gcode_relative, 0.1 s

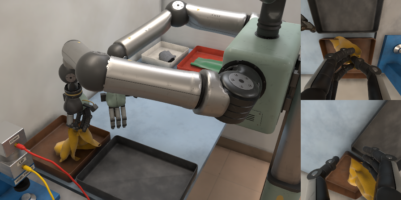R 554 89 136, 0 0 -100, -66 75 0, 60, tips 0 -40 145, 23 38 146, 0 38 146, -23 38 147. L 613 247 187, 0 0 -100, 8 100 0, 0, tips 0 9 145, 23 1 145, 0 -8 147, -23 4 144. Base. Camera -63 920 933, 40 -72 -56, -88 -48 0

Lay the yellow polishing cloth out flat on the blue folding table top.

T1 G91 G1 X-0.9 Y-1.8 Z0.6 A0.0 B0.0 C0.5 S60.5
T2 G91 G1 X-0.8 Y-0.6 Z2.3 A0.4 B0.3 C0.8 S0.0
